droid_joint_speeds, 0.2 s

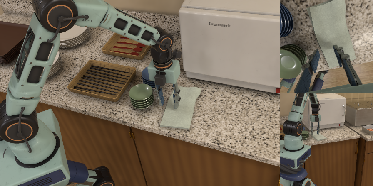R joints 0 31 9 105 -7 44 -36, 512 54 873, 0 0 -100, 74 -68 0, 46. Torso joints 313. Camera 262 -741 1734, 13 71 -69, 93 -33 -16

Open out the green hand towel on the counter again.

[-0.02, 0.01, 0.00, 0.05, -0.01, -0.07, 0.02, 0.66, 0.000]
